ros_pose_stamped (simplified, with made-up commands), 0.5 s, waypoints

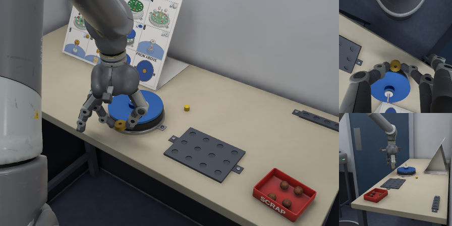R 524 249 68, 0 0 -100, -47 88 0, 25, tips 0 -26 175, 30 94 177, 0 23 177, -30 95 176. Camera -36 -309 701, 64 46 -61, 58 -81 0
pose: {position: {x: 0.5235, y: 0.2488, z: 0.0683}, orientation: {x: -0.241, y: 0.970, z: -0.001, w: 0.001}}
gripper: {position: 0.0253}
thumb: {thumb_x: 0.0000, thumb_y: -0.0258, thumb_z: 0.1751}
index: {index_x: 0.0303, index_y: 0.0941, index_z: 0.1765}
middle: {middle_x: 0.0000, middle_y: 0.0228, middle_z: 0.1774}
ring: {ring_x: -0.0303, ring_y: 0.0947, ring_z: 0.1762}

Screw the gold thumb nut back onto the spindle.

pose: {position: {x: 0.5871, y: 0.2714, z: 0.1156}, orientation: {x: -0.579, y: 0.815, z: -0.001, w: 0.000}}
gripper: {position: 0.0108}
thumb: {thumb_x: 0.0000, thumb_y: -0.0133, thumb_z: 0.1709}
index: {index_x: 0.0303, index_y: 0.0943, index_z: 0.1764}
middle: {middle_x: 0.0000, middle_y: 0.0022, middle_z: 0.1697}
ring: {ring_x: -0.0303, ring_y: 0.0943, ring_z: 0.1764}
